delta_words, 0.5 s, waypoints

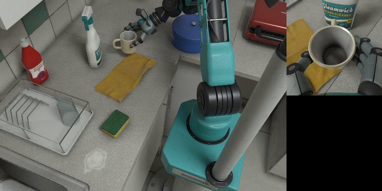R -56 734 902, -80 54 -27, -32 0 95, 64, tips 0 -42 122, 19 36 123, 0 37 123, -19 36 123. Camera 833, 0 78 62, 100 0 0

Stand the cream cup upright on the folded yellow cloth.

R left 20 down 7 near 109 ccw 6 close 15t500519498i500488499m500488499r500489499
